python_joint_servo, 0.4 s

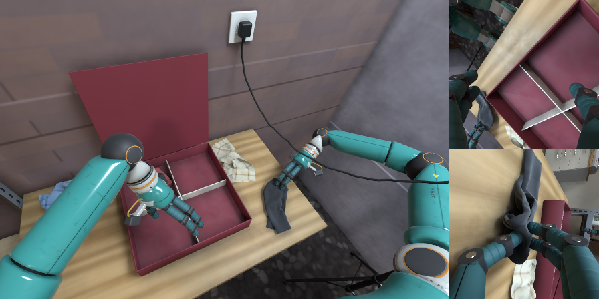R joints 80 89 -62 89 155 -74 -101, 479 -251 782, -19 85 -50, -11 49 87, 5, tips 0 -10 143, 12 12 146, -12 12 146. L joints 120 67 -65 92 122 -101 -85, 486 144 906, -31 -22 -93, 76 54 -38, 120, tips 0 70 145, 12 -68 146, -12 -68 146. Torso joints 302. Base. Camera 252 190 1447, 53 -39 -75, -51 -85 8
right.servo_j([1.390, 1.549, -1.074, 1.556, 2.698, -1.288, -1.768])
right.gripper.move(0.005)
right.move_thumb(0.000, -0.010, 0.143)
right.move_index(0.012, 0.012, 0.146)
right.move_middle(-0.012, 0.012, 0.146)
left.servo_j([2.095, 1.163, -1.136, 1.612, 2.124, -1.768, -1.489])
left.gripper.move(0.120)
left.move_thumb(0.000, 0.070, 0.145)
left.move_index(0.012, -0.068, 0.146)
left.move_middle(-0.012, -0.068, 0.146)
torso.move(0.302)
base.move(0.000, 0.000, 0.000)

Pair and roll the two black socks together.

right.servo_j([1.376, 1.539, -1.070, 1.501, 2.697, -1.328, -1.797])
right.gripper.move(0.000)
right.move_thumb(0.000, -0.005, 0.142)
right.move_index(0.012, 0.005, 0.144)
right.move_middle(-0.012, 0.006, 0.144)
left.move_thumb(0.000, 0.069, 0.145)
left.move_index(0.012, -0.067, 0.147)
left.move_middle(-0.012, -0.067, 0.147)
